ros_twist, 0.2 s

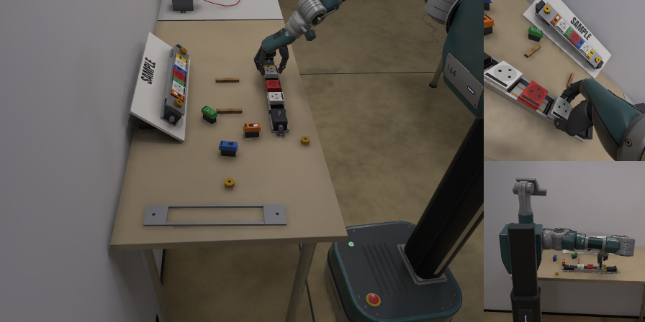R 404 -453 53, 2 -2 -100, 100 -8 2, 39, tips 15 20 124, 24 74 125, 6 75 125, -11 43 56, -22 41 51. Base. Camera 670 647 744, -11 -70 -70, -99 14 2

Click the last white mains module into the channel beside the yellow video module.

twist: {linear: {x: 0.001, y: -0.002, z: -0.006}, angular: {x: 0.00, y: 0.00, z: 0.00}}
gripper: {position: 0.024}
thumb: {thumb_x: 0.000, thumb_y: 0.000, thumb_z: 0.000}
index: {index_x: 0.000, index_y: 0.000, index_z: 0.000}
middle: {middle_x: 0.000, middle_y: 0.000, middle_z: 0.000}
ring: {ring_x: 0.000, ring_y: 0.000, ring_z: 0.000}
little: {little_x: 0.000, little_y: 0.000, little_z: 0.000}
cmd_vel: {linear: {x: 0.000, y: 0.000}, angular: {z: 0.00}}
